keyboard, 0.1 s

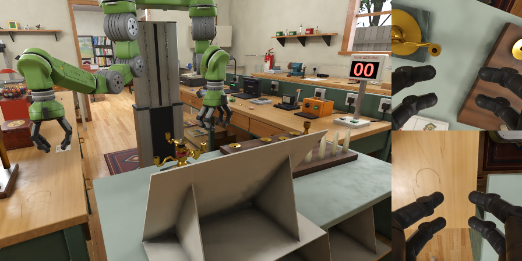R -461 291 713, 0 100 0, 89 0 45, 29, tips 18 -23 147, 18 22 147, -18 22 147, -18 -22 147. L 66 295 857, 0 100 0, 72 0 69, 45, tips 18 31 131, 18 -31 130, -18 -30 130, -18 30 130. Base. Camera 1321, -1 33 94, 100 2 0

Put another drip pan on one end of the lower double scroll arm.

L> d20 f6 w12 q1
